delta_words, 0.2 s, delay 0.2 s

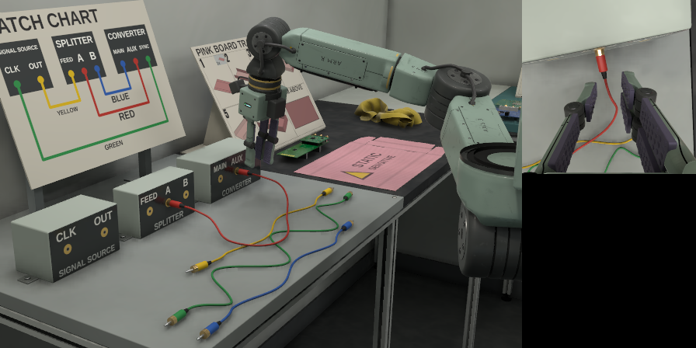R -7 402 1370, -9 98 18, 69 -7 72, 28. Camera 489, 0 31 95, 100 0 0

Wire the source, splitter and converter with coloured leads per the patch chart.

R right 24 up 10 near 12 tipaway 10 cw 13 tipleft 7
